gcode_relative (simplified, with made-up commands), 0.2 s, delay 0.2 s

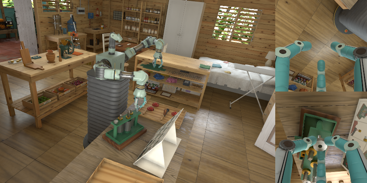R 516 -409 212, 1 0 -100, 85 -53 1, 22, tips 0 -19 146, 14 8 145, -19 11 146. L 409 276 329, 0 0 -100, -39 -92 0, 46, tips 0 31 146, 27 -15 147, -27 -15 147. Base. Camera 930 -1540 910, -32 84 -43, 91 40 10

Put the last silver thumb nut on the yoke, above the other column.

T1 G91 G1 X-2.0 Y-1.6 Z-6.9 A0.0 B0.0 C0.0 S6.7
T2 G91 G1 X0.0 Y0.0 Z0.0 A0.0 B0.0 C0.0 S45.9
